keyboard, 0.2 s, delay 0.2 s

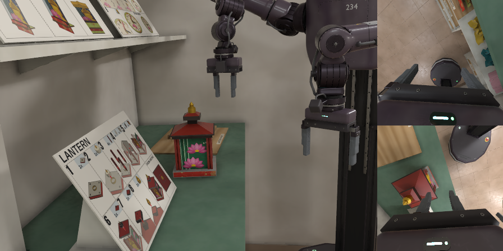R 113 202 1207, -1 100 0, 91 1 -40, 45. L 335 319 860, 0 100 0, -68 0 73, 110. Base. Camera 479, -2 25 97, 100 7 0

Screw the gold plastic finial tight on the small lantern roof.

esc
